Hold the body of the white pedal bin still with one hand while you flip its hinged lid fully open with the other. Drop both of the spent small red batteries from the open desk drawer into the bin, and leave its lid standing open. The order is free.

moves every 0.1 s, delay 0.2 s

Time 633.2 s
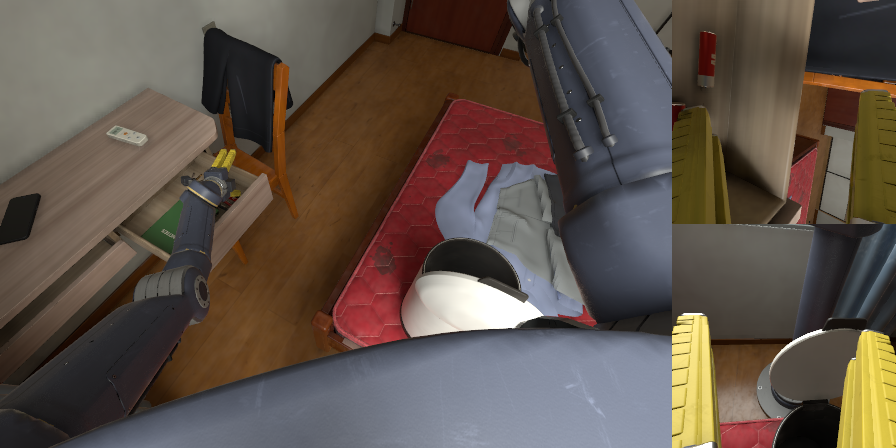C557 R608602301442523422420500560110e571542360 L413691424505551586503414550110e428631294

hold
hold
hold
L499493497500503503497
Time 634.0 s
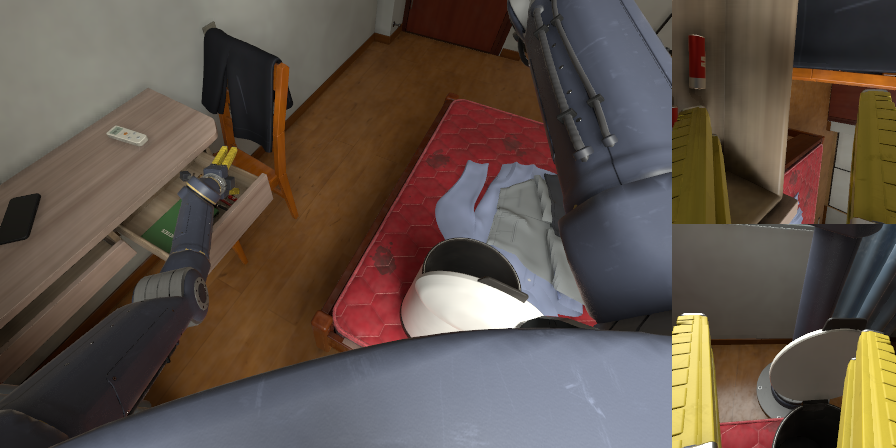C557 R608602301442523422420500560110e571542360 L413687424507551586514414550106e427633292

L499500495501514514491
L498500495502514514500
L498500495502514515492
L499500495501514515500
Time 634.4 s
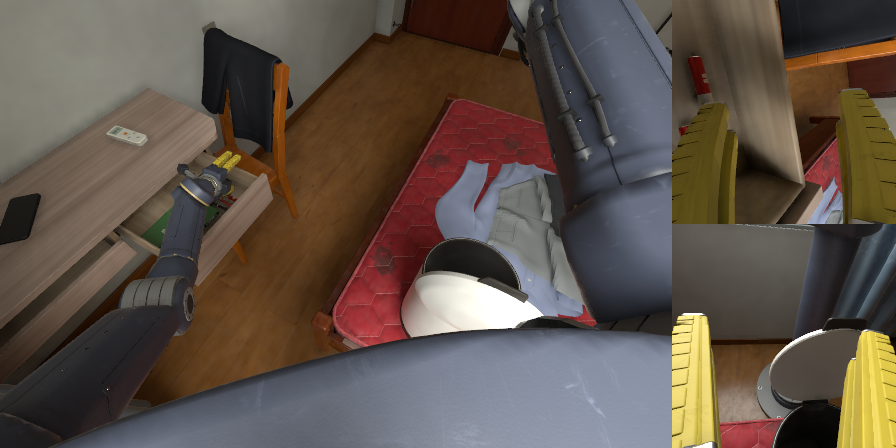C557 R608602301442523422420500560110e571542360 L413688422512551585541419543086e420633290

L499500495501514514493
L498500495501514514500
L498500495501514514492
L499500496501514514500
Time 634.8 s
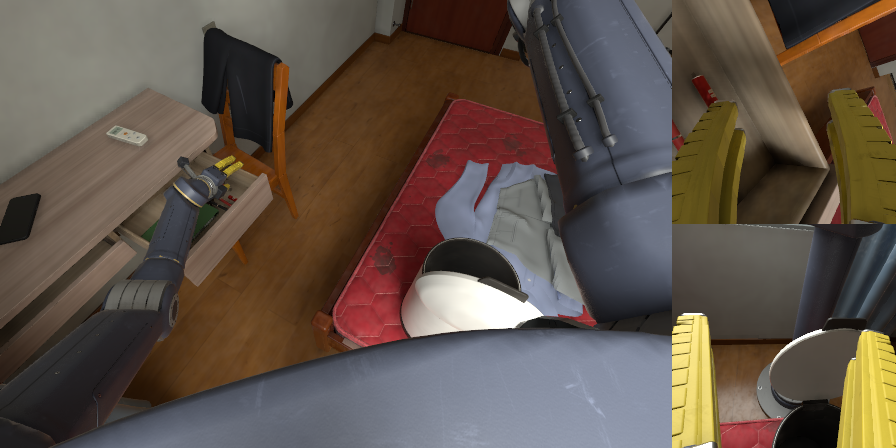C557 R608602301442523422420500560110e571542360 L412688420518553583565430531074e414632289

L499501495501513514494
L499502495501513515500
L499504495501514515500
L498507495501514515500
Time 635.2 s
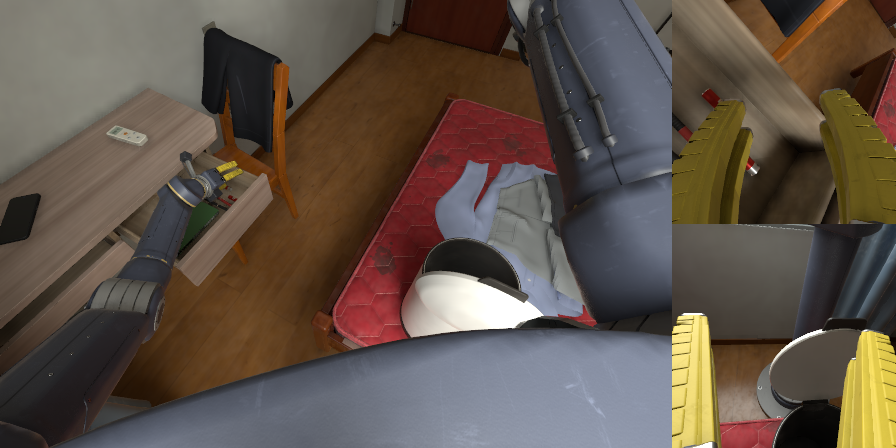C557 R608602301442523422420500560110e571542360 L412688418522556580583446516062e409631288

L499508495501514514500
L499510496500513514500
L499512496500513515503
L500512496501514515500
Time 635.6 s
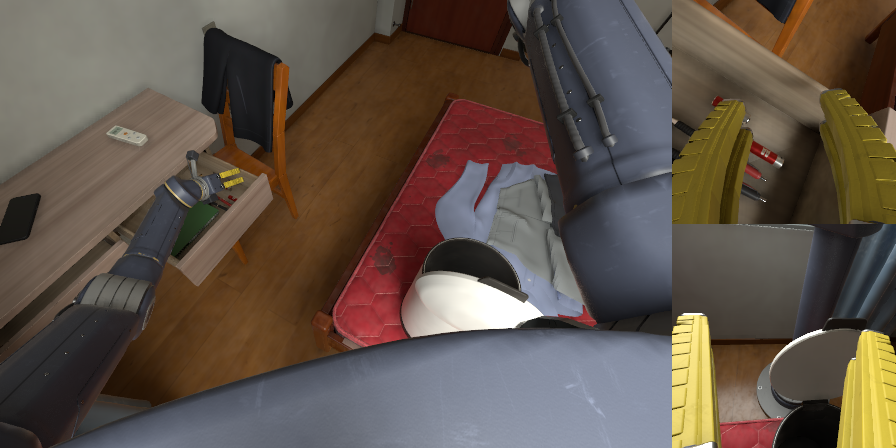C557 R608602301442523422420500560110e571542360 L411692416525560576594465498062e405628290

L500511496501514515500
L500512496501513514500
L500512496501513514503
L499511496500512513494
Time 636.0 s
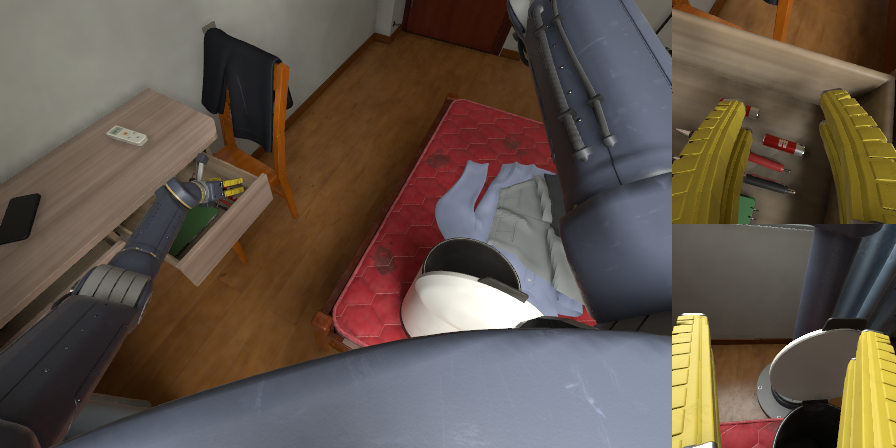C557 R608602301442523422420500560110e571542360 L411697414526565572597486478066e405626292

L499508497500510511500
L500505498500506507500
L500502500500502503504
hold
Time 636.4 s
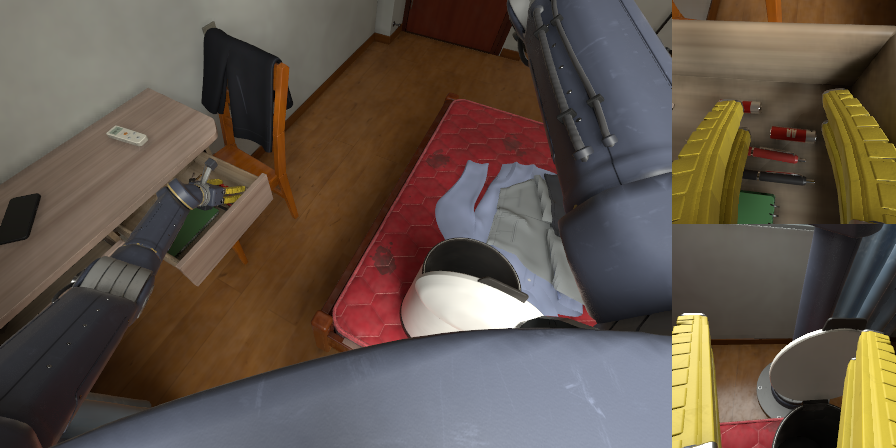C557 R608602301442523422420500560110e571542360 L411700413525568569594500465066e406624294

L500500500500500500514
hold
hold
hold
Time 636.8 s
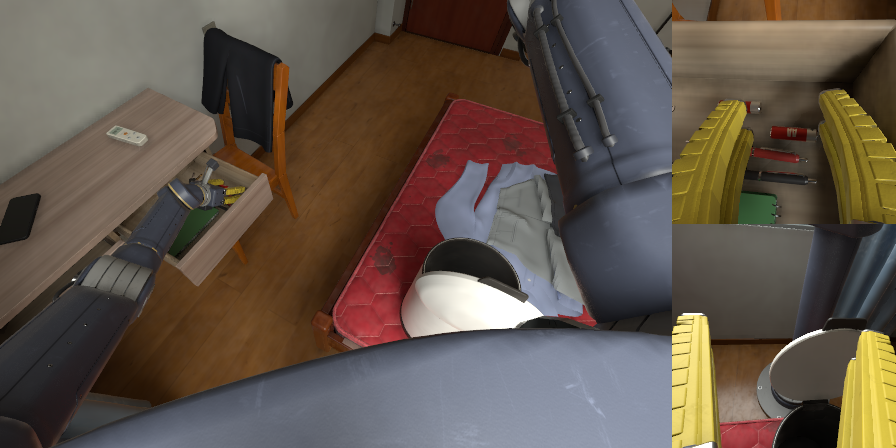C557 R608602301442523422420500560110e571542360 L411700413525568569593502464061e406624294

L500500500500500499489
hold
L500500500500500500500
hold
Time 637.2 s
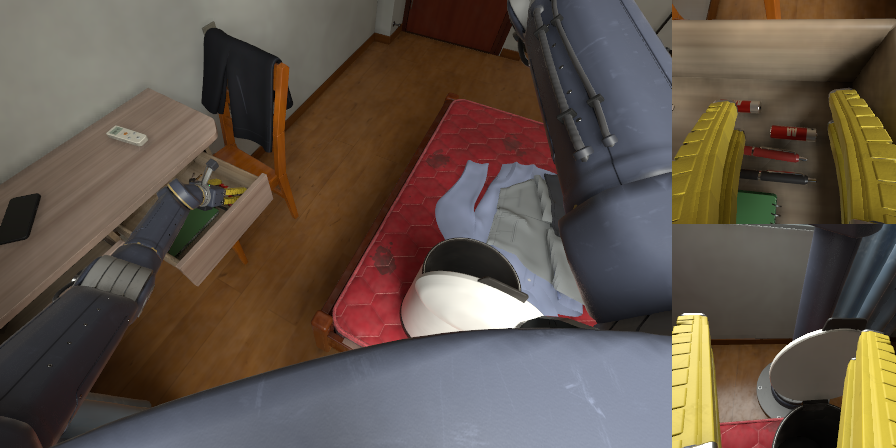C557 R608602301442523422420500560110e571542360 L411700413526568569593501464073e406624294

hold
L502505502501498500500
L504510504501496500500
L505512504501496499500
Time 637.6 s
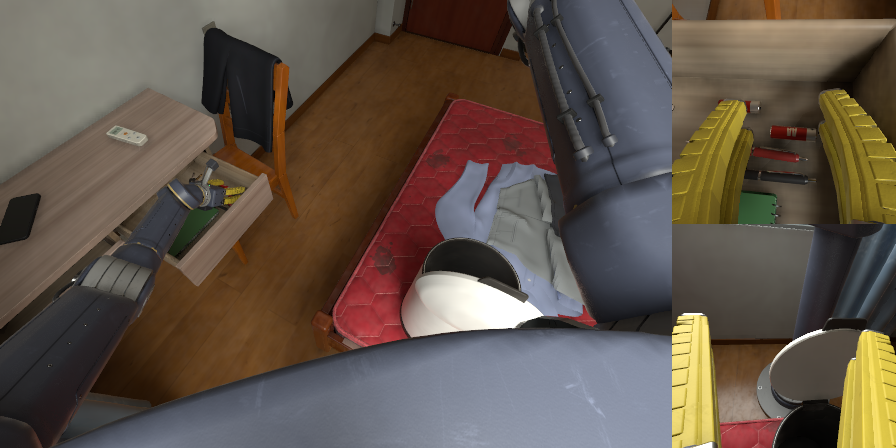C557 R608602301442524422420500560110e571542360 L411701413525568569594501465060e407624295

L503510504501497500500
L501509501
L501508501
L499506500
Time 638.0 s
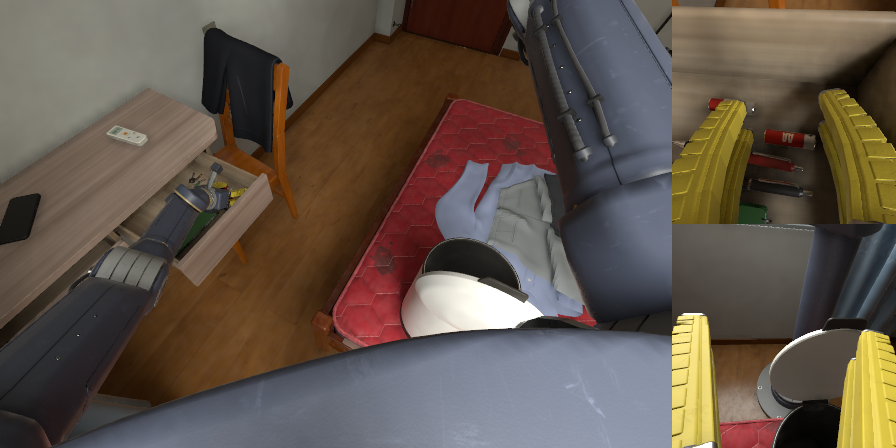C557 R608602301442523422420500560110e571542360 L412705414522567571595501469060e413622299

L501503501e510487514
L500503499e506491510
Le504495505
hold
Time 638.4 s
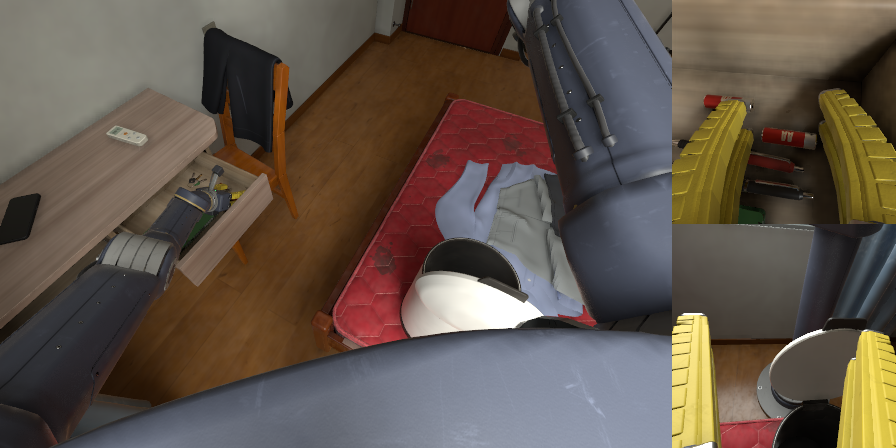C557 R608602301442524422420500560110e571542360 L413707414522567571595501469060e417618304

hold
hold
L500500500500500500484
hold
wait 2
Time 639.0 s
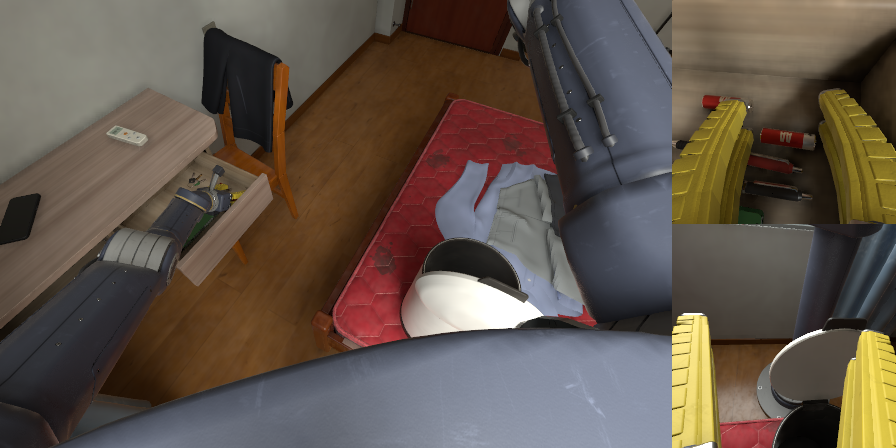C557 R608602301442523422420500560110e571542360 L413707414522567571595501469060e417617304

hold
hold
hold
hold
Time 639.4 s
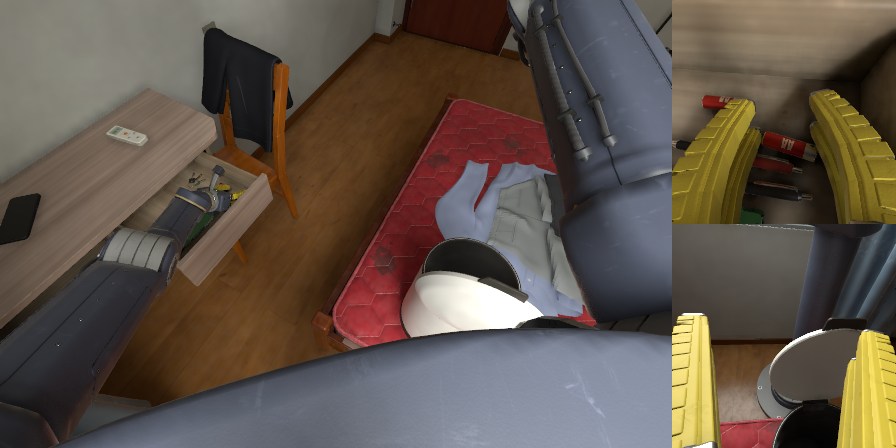C557 R608602301442523422420500560110e571542360 L413707414522567571595501469045e417617304

L500500500500500500511
hold
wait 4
L498496501e494508492
L498491501e484518479
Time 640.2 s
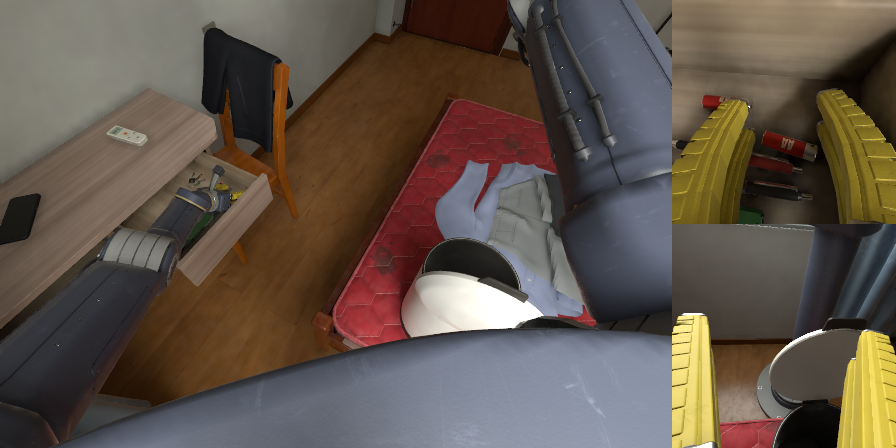C557 R608602301442523422420500560110e571542360 L413707414522567571595501469057e417617304

L498486499500498498500
L496481499499494494500
L490477499498490490504
L490479500498487488500
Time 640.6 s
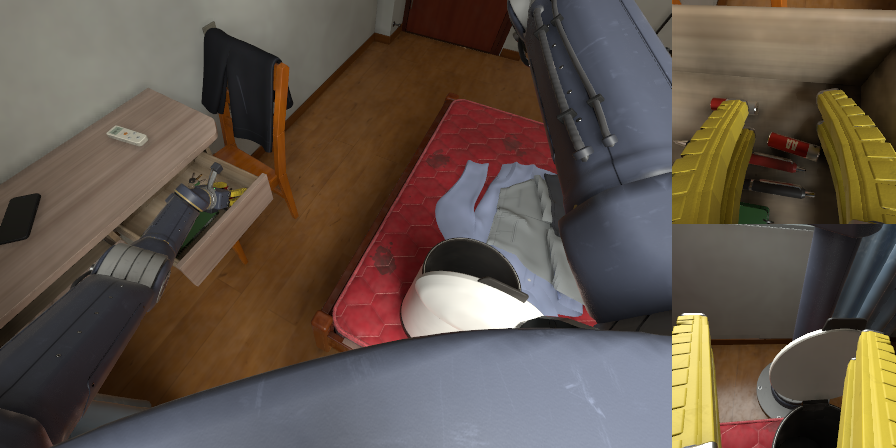C557 R608602301442523422420500560110e571542360 L412704414522567571596501470057e412623298

L494486500497486487509
L499491502497486487500
L500493503498486487505
L502496503498486487500
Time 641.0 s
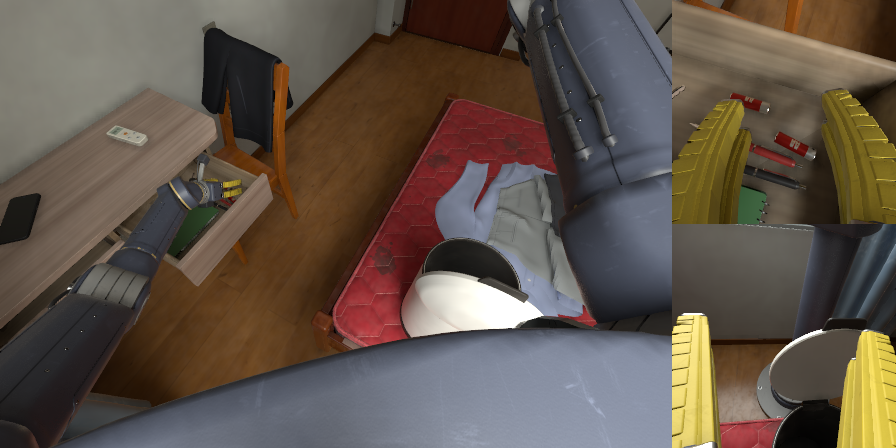C557 R608602301442523422420500560110e571542360 L409696414520567572598485487067e404626291

L503496503497486488504
L503496503497486488500
L502496503497486488505
L502496503498486488500
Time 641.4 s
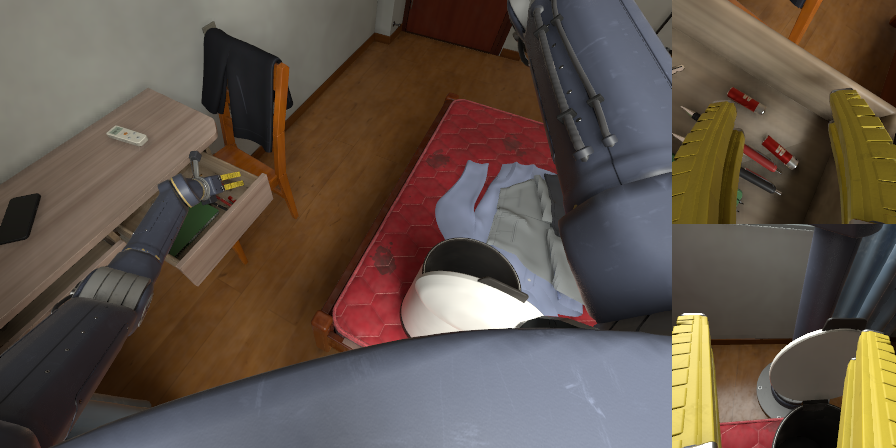C557 R608602301442523422420500560110e571542360 L409694416516566573593465511077e406628291

L502496504498486488505
L503497503497486488500
L503496503497486488505
L502496503497486487500
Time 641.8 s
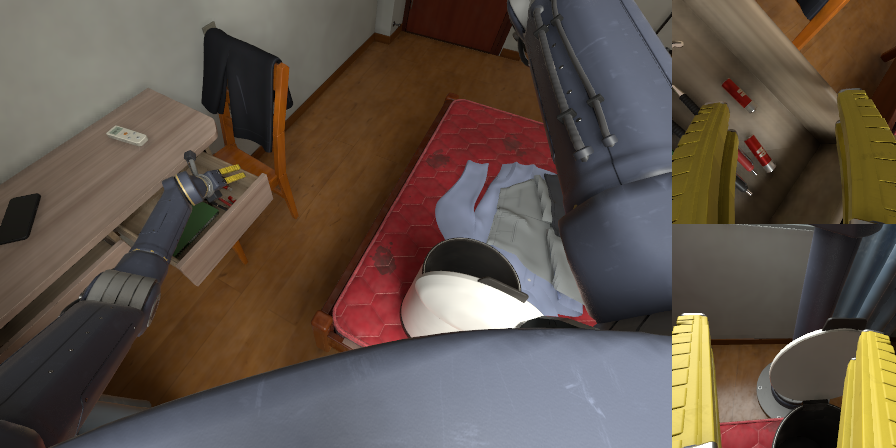C557 R608602301442523422420500560110e571542360 L410692417514566574583452528088e408629291

L502496503497486487504
L502496503497486488500e503499502
L503496503497486489505e499498502
L501496503498486488500e498497502
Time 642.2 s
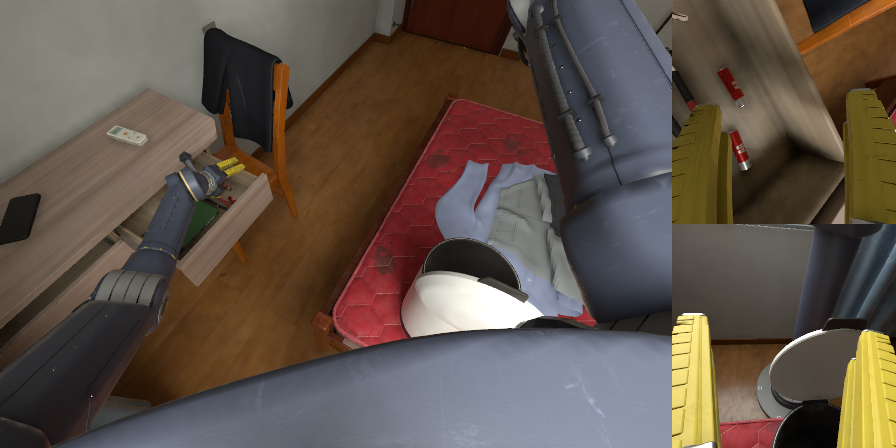C557 R608602301442523422420500560110e571542360 L411690418511567573562438547098e412629292

L503496503497486488505e500497503
L503497503497486488500e501496504
L505500504497486489500e503495507
L507509503496487492500e508492511
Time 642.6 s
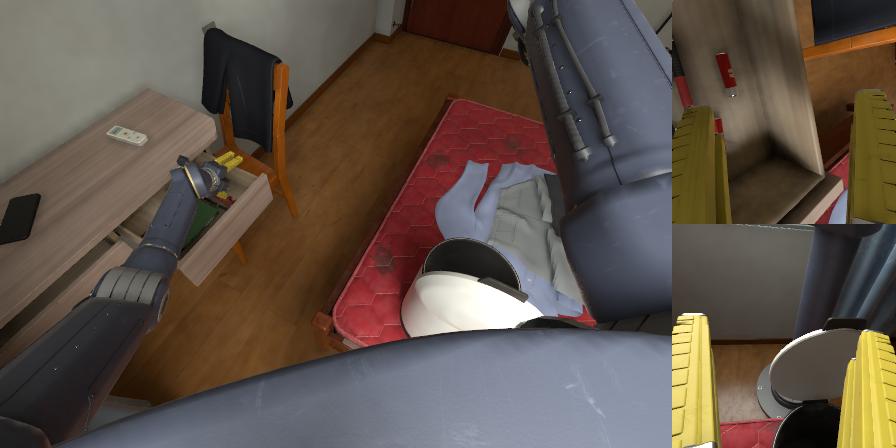C557 R608602301442523422420500560110e571542360 L412689419508569572540431561108e412628293

L510514504495489495500e510488515
L510516503495491498500e510486517
L508513503496493500500e510487515
L504508501
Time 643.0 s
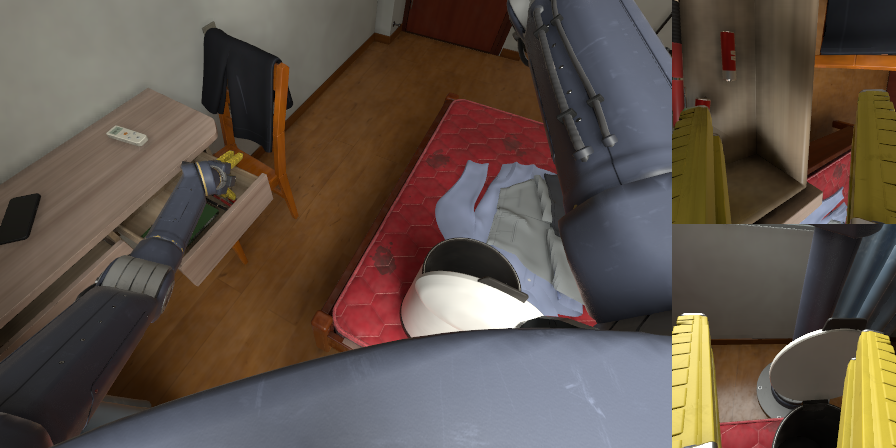C557 R608602301442523422420500560110e571542360 L415692421503572569521432570108e415624298

hold
hold
hold
hold
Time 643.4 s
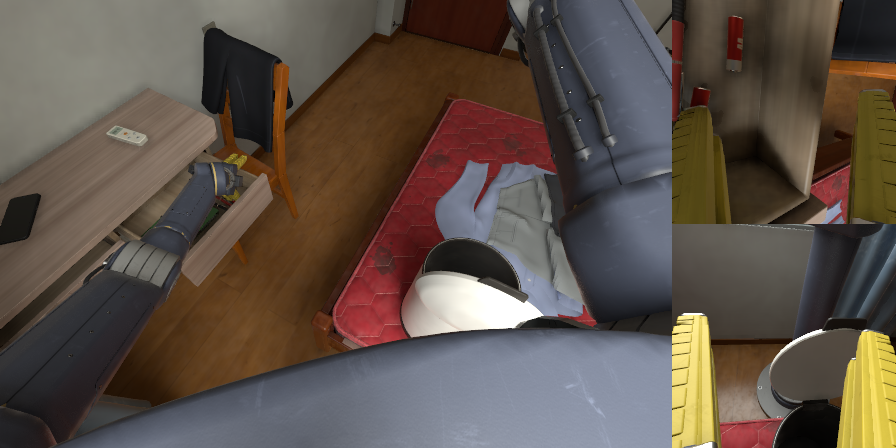C557 R608602301442523422420500560110e571542360 L417695421499574567518434573108e417622301

L501502501
L501504502
L501504502e501493506
Le498494504
L499502499
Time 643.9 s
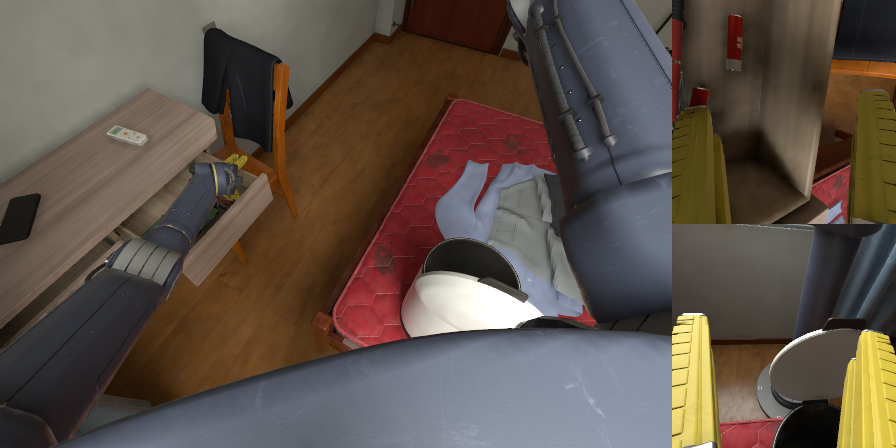C557 R608602301442523422420500560110e571542360 L417696422499574567518434573108e418620302

hold
L500501500e498496503
L500501500e498495504
L499501500e498496503
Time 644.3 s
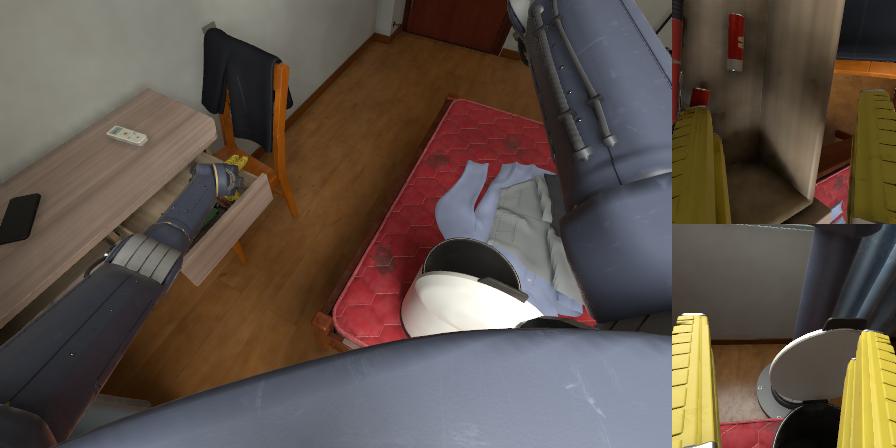C557 R608602301442523422420500560110e571542360 L417697422499574567518434573108e417619303

Le499497502
L500501500
L500502500
Le499496503
